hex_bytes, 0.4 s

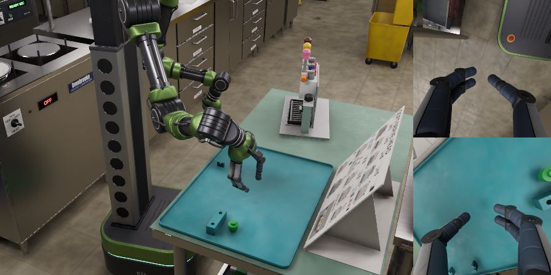R 126 796 1085, 25 97 -5, -76 16 -63, 42, tips 0 -30 145, 12 29 147, -12 29 146. L 44 1095 1942, 19 98 -4, -96 19 20, 20, tips 0 19 145, 12 -18 147, -12 -18 147. Base. Camera 1772, 0 51 86, 100 0 0

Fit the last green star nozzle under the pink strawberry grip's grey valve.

A4ABFD84064263A8B0AA68008008008008008008008008008048007FE800800800D5B800800800800800800800800800800800800
